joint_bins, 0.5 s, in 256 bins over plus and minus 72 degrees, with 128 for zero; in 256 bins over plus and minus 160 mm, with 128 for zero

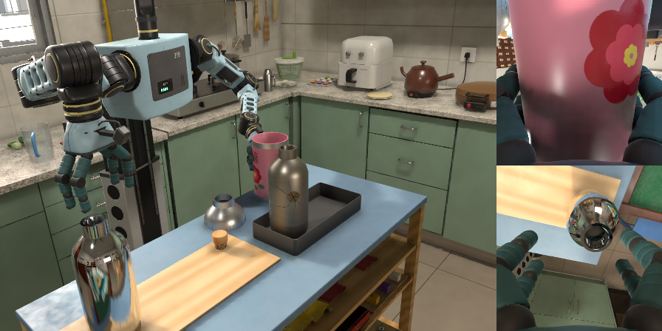R joints 124 78 -111 58 -90 104 -108, 410 -633 308, 0 1 -100, -6 -100 -1, 84, tips 19 -50 131, 19 50 131, -19 51 131, -19 -51 131. L joints 23 54 -68 122 -34 -19 -11, 442 30 123, 67 -69 -26, 72 70 0, 106, tips 19 61 131, 19 -62 131, -19 -64 130, -19 63 131. Torso joints 792. Base. Camera 968 -1138 627, -43 82 -38, 90 44 -5

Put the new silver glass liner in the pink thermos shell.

127 126 129 121 127 128 126 194 128 128 128 128 128 128 128 128 128 128 128 128 128 128 128 128 128 128 128 209 128 128 128 128 128 128 128 128 128 128 128 128 128 128 128 128
